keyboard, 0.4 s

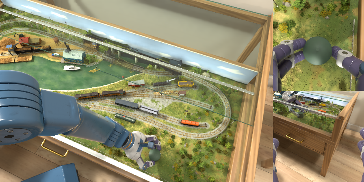R 203 628 -290, -5 22 97, 99 -14 8, 126, tips 0 -75 146, 12 74 147, -12 74 147. L 56 766 133, 61 77 -16, -28 3 -96, 38, tips 0 27 145, 12 -28 146, -12 -28 146. Camera 796, -1 89 46, 100 1 0

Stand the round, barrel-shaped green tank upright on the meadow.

L> d1 f3 z2 thumb 0 11 3 index 0 -9 2 middle 0 -10 2
